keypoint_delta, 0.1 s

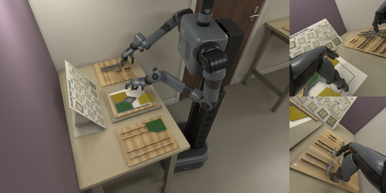R -137 1005 1290, -1 100 0, -96 -1 -26, 41, tips 17 7 124, 27 86 125, 6 44 75, -13 40 67. L -69 1011 1026, -26 94 20, 97 26 4, 94, tips 17 10 123, 28 -99 126, 6 -103 125, -13 -40 66. Base. Camera 1061, 0 73 68, 100 0 0

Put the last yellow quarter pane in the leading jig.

R500500500504500501495500499t500500500i500500500m500500500r500500500 L502502498504501499495499499t500500500i500496499m500500500r500500499 B500500500
